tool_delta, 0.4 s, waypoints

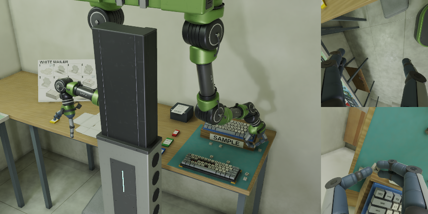R 505 1071 1578, 0 100 1, -100 0 -4, 9, tips 0 -13 128, 12 13 131, -12 13 131. L -516 957 1603, -33 93 14, 67 33 -67, 126, tips 0 75 145, 12 -74 147, -12 -74 147. Base. Camera 1933, 0 47 89, 100 0 0

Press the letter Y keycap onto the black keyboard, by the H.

R499500473499501559491t500502499i500497498m500497498 L501500500500500500500 B500500500
